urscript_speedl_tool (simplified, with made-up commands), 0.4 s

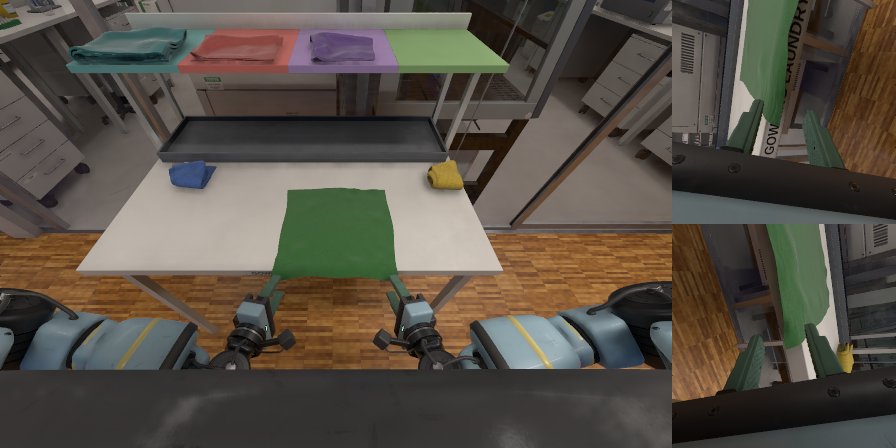R 137 548 239, -20 34 92, 0 -94 35, 44. L -143 549 239, 20 34 92, -1 94 -34, 44. Base. Head 0 52. Camera 1346, 0 78 62, 100 0 0

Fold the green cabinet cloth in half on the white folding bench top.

right: speedl(in_tool([-0.013, 0.024, 0.056, -0.03, 0.00, 0.00]), a=5)
right: rq_move(147)
left: speedl(in_tool([-0.009, -0.021, 0.057, 0.01, 0.02, -0.01]), a=5)
left: rq_move(142)
set_base([0.000, 0.000, 0.000])
set_head([0.00, 0.00])
